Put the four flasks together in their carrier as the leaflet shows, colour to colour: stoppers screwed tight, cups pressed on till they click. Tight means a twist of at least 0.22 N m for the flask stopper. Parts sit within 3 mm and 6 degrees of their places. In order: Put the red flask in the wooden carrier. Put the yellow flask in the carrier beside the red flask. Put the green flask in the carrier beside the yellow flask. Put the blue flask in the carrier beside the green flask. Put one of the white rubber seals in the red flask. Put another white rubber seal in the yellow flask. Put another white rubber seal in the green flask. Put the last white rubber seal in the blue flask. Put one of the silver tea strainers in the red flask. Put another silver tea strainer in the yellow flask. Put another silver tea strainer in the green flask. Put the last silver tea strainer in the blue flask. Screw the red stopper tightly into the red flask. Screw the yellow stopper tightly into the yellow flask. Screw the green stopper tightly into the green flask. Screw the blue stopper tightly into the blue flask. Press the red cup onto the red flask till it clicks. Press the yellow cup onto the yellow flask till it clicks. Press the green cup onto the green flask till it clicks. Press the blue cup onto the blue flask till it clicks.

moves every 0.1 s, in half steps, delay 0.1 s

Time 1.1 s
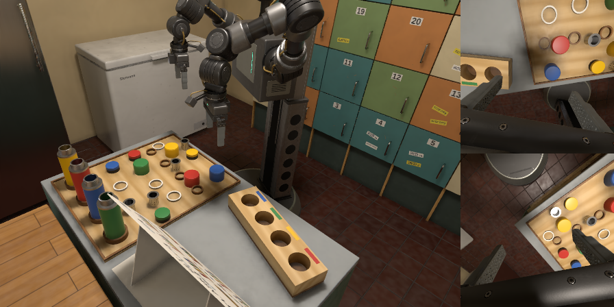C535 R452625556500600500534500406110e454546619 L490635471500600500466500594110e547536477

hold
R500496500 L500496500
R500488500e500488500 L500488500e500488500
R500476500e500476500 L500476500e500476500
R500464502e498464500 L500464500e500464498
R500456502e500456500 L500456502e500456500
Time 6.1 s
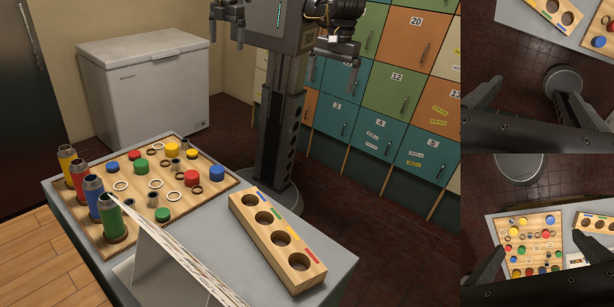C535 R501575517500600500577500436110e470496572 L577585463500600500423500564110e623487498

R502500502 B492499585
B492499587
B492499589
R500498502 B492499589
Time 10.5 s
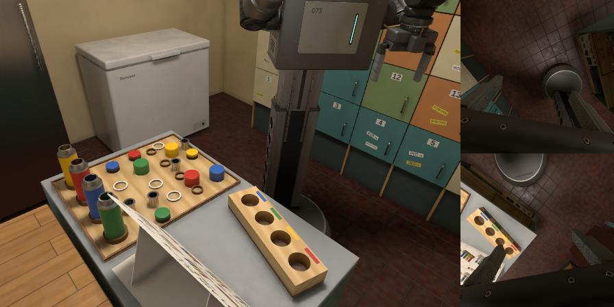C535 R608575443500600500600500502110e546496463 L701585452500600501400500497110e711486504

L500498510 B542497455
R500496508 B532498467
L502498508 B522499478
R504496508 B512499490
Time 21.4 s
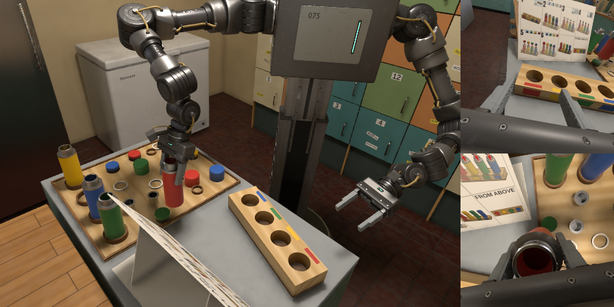C535 R463651429480595476424500565060e437554477 L584655400418538458454500589074e690623469

R606498441500494500500
R608496441500494500500
R610496443500494500500
R610496443e589502418
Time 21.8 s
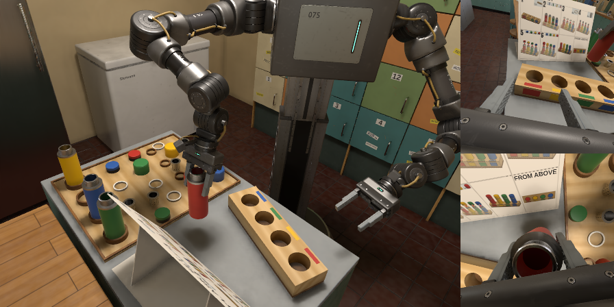C535 R483651418481595476421500562060e453555458 L584655400418538458454500589074e690623469

R610498445500496500500e595500424
R608496445498494500500e597502434
R608496445498494500500e596504442
R610496445498494500500e600506448
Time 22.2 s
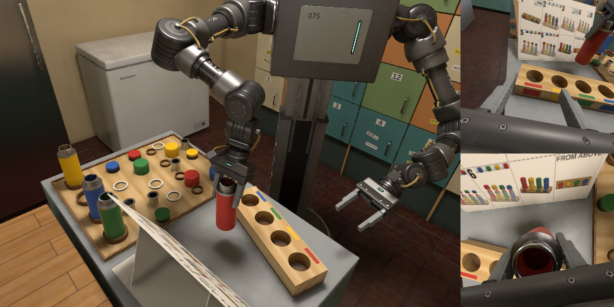C535 R502650408481595475420500560060e467556448 L584655400418538458454500589074e690623469

R610498445500494500500e608504451
R610498443
R608498441500496498500
R608498441498496498500
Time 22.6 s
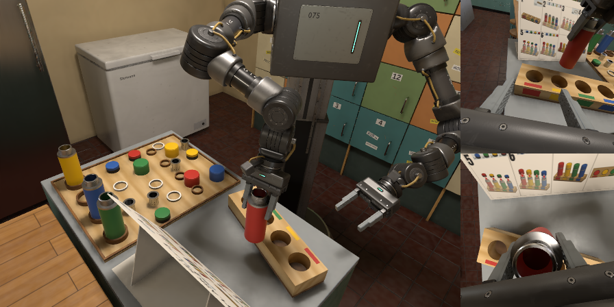C535 R526650396482595475418500557060e493557436 L584655400418538458454500589074e690623469

R602502444498496500500
R592504450498496500500
R576506457
R553510470
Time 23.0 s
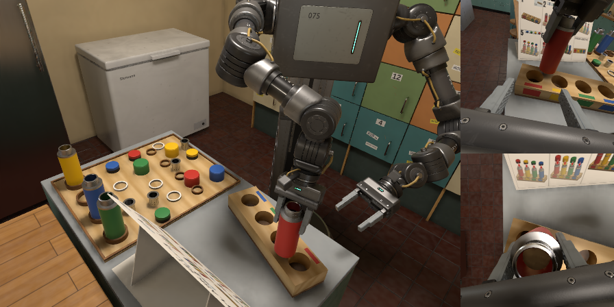C535 R545651385483595474416500554060e513560433 L584655400418538458454500589074e690623468

R533514481
R516510491
hold
R498498500500498500500
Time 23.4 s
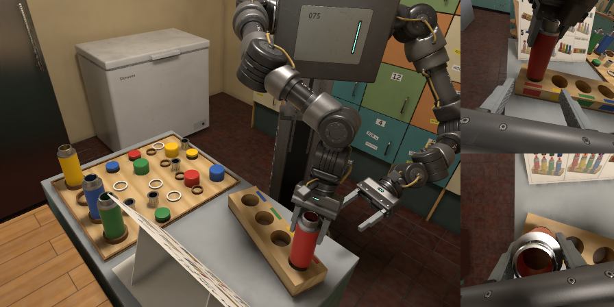C535 R551653381483595474416500554060e520562434 L584655400418538458454500589074e690623468

hold
hold
hold
R504506498504500506500
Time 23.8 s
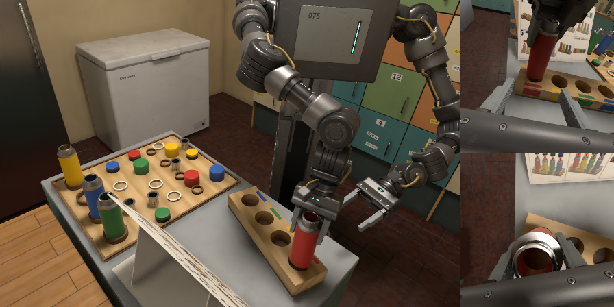C535 R551653381484595474416500554060e519562434 L584655400418538458454500589074e690623468

R508514498506500510500
R512520497507500512500
R510518498505502512500
R504512500
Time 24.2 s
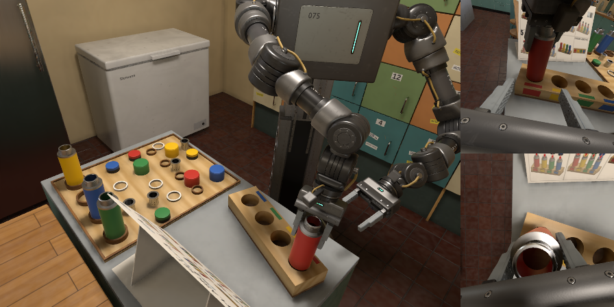C535 R552657381477595478416492554060e530565435 L584655400418538458454500589074e690623469

R496508502
R494512504
R494520502500498498500
R494530504498498494500
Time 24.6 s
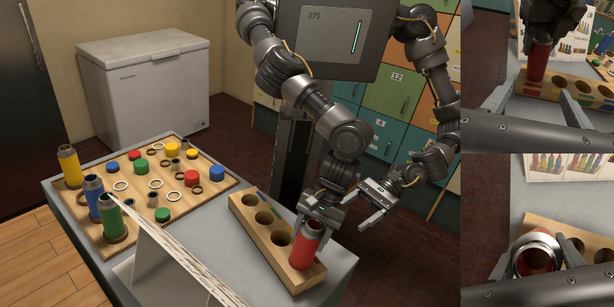C535 R552660381477595478416492554060e531567435 L584655400418538458454500589074e690623469

R492534504496500490500
R492532506494502490500
R494528504494500492500
R498520502496500494500
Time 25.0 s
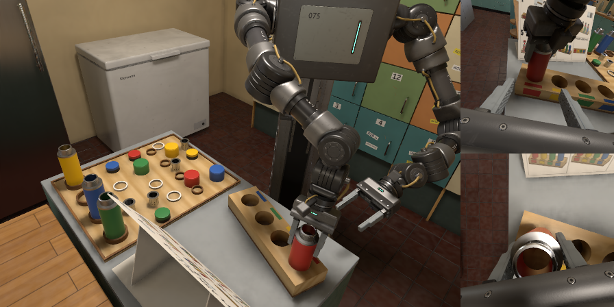C535 R551666382482595474416499554060e524571435 L584655400418538458454500589074e690623469

R500514500
hold
hold
hold
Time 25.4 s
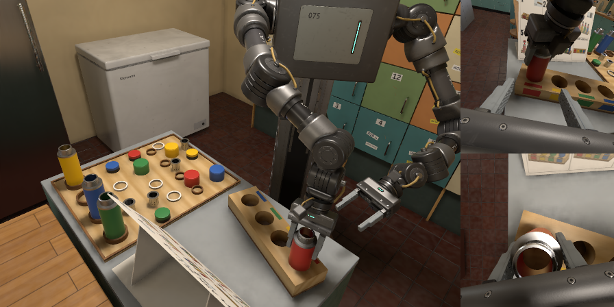C535 R551668382483595474416500554060e523572435 L584655400418538458454500589074e690623468

R500500502
hold
R500502502500500500514
hold
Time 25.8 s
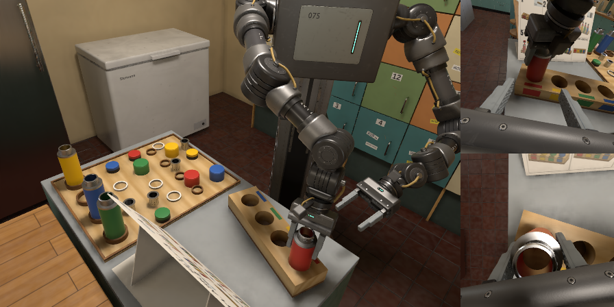C535 R551668382483595473416500554060e523572435 L584655400418538458454500589074e690623468

hold
hold
R502488502
R504470508
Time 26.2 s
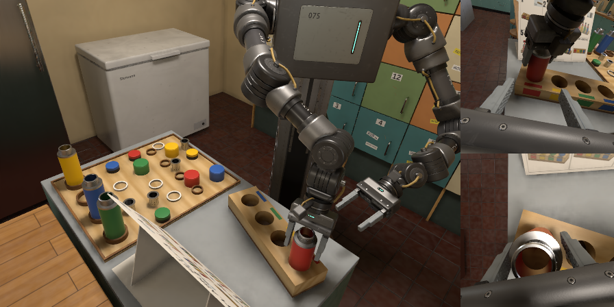C535 R551668382483595474416500554074e523572435 L584655400418538458454500589074e690623469

R509444514
R513420521e483440489
R505408530e474426489
R490408538e462414492
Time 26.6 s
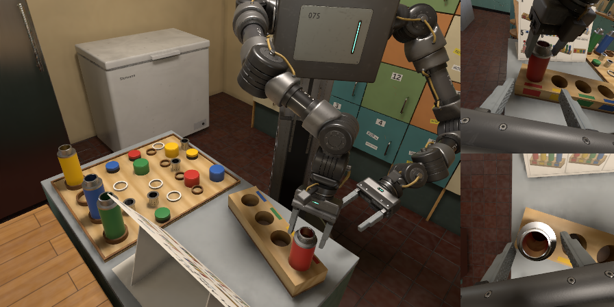C535 R553654386484595473416501554074e519561434 L584655400418537458454500589074e690623469

R458426546500502502500e444416496 Le500502502
R426446555500504502500e422424503 Le502500502
R400466560e402446510
R389482561502504500500
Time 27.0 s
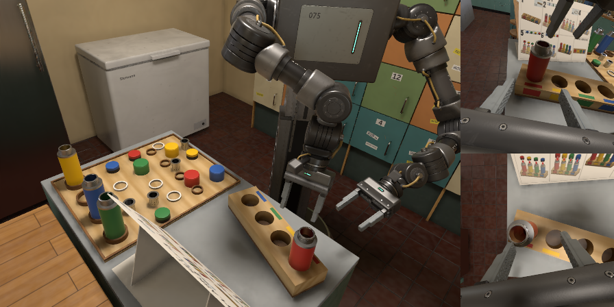C535 R542642395482594472417501555074e505547434 L584655400417537458454500589074e690623469

R382492559502504500500
R382498557500506502500
R386500555500506502500
R388500555500506502500
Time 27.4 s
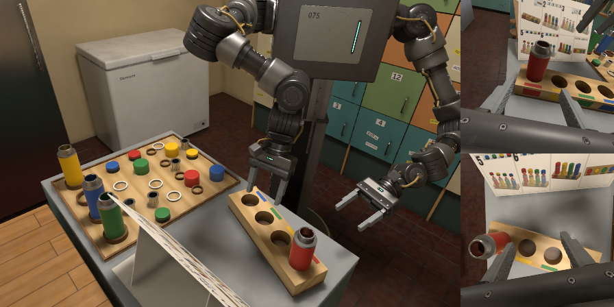C535 R519641406481594473418500558074e483545440 L584655400418538458454500589074e690623469

R386502555500504502500e396494551
R384502555498504502500e396494558
R386502555498504502500e401494564
R386502555498506502500e401500572
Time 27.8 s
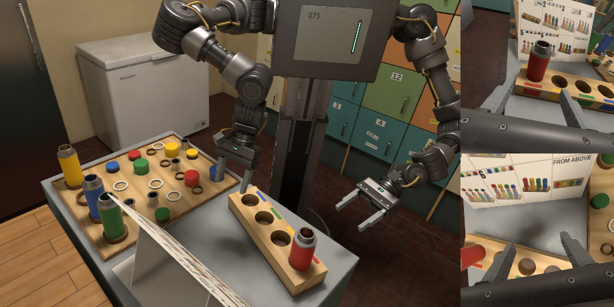C535 R497641417479594472420500560074e462544451 L584655400418538458454500589074e690623469

R388504555
R388504553498506502500
R386504555498506502500
R384504553498506502500
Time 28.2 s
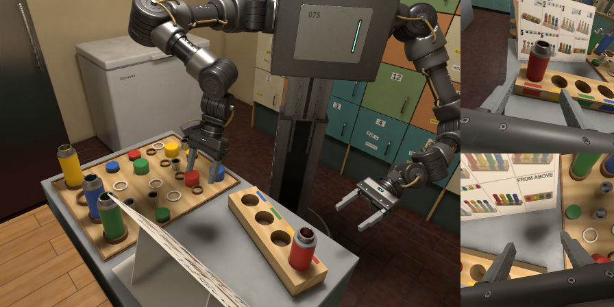C535 R475642427477593472422500563074e444545468 L584655400418538458454500589074e690623469

R386504555498506502500
R386504553498506502500
R388504553
R386504553498504502500
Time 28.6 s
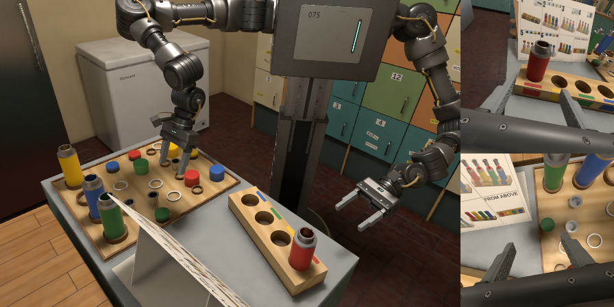C535 R453643438476593472424500566074e429548492 L584655400418538458454500589074e690623469

R386504553498506502500
R386504553498506502500
R386504553498506502500
R386504555498506502500
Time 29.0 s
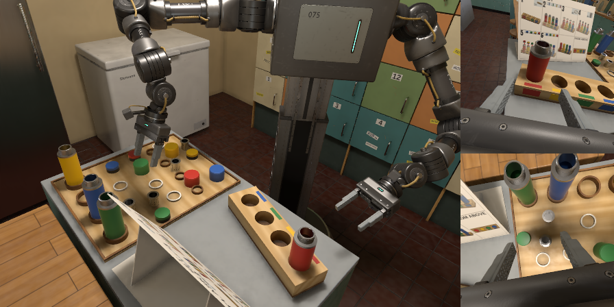C535 R434644447474592472426500568074e424551510 L584655400418538458454500589074e690623469

R388504555
R386504553498504502500
R386502553498504502500e503514580
R386502553498506502500e507516570
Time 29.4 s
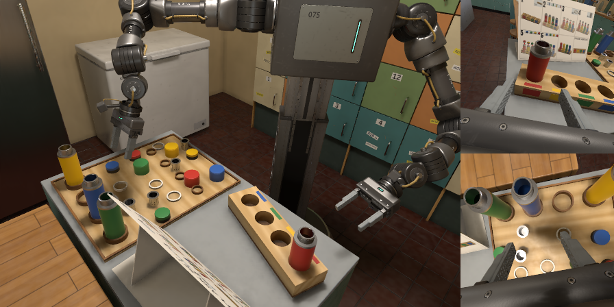C535 R409645459472592472429500570074e423554534 L584655400418538458454500589074e690623469

R388502555498506502500
R388502553
R388504555498504502500
R386504551498504502500
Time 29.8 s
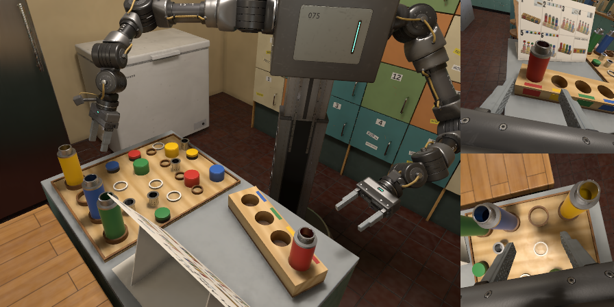C535 R387646469471591472431500572074e424556543 L584655400418538458454500589074e690623469

R396506547498504502500
R408510538
R427512529500502502500
R451514516
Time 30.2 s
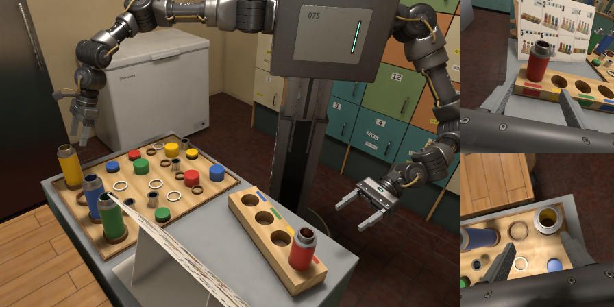C535 R369647477470591472432501573074e423556541 L584655400418538458454500589074e690623469

R472512507
hold
hold
hold
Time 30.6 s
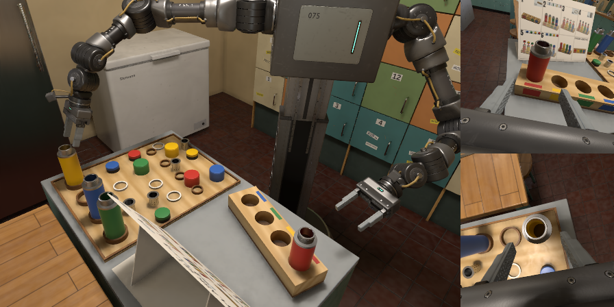C535 R365649478469591472432500574074e423556538 L584655400418538458454500589074e690623469

hold
R494516496
R488534491
R479556483500500502500
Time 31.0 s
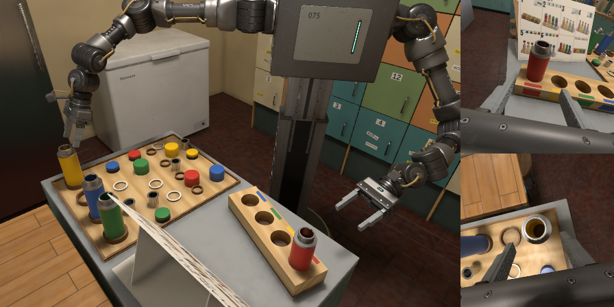C535 R364652478469591472433500574074e423556535 L584655400418538458454500589074e690623469

R477566477
R477568477e505538424
R481560481
R485548489
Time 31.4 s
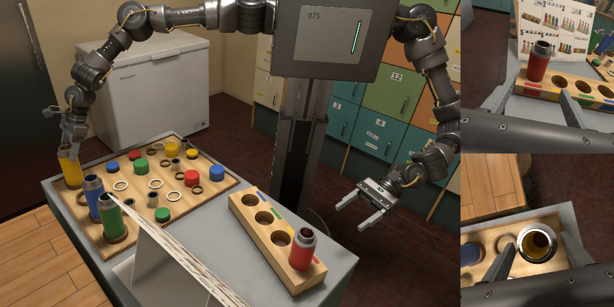C535 R360665473469591472433499574074e423562521 L584655400418538458454500589074e690623469

R490534490498500500500
R494520496
R498508498 L500500500
hold
